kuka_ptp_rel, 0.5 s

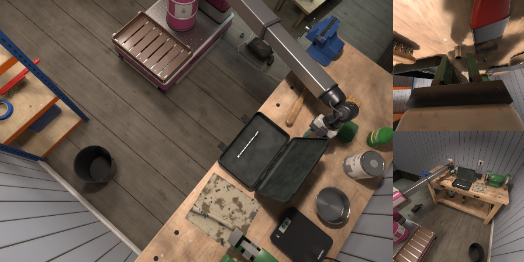R joints -71 99 323 345 -27 -91 74, 421 1122 58, 47 -4 -88, 9 100 0, 33. Camera 1005 840 1081, -26 -10 -96, -64 76 9

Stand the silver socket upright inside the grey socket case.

PTP_REL {A1 0.24, A2 -0.54, A3 -0.1, A4 -0.2, A5 0.03, A6 0.59, A7 0.03}
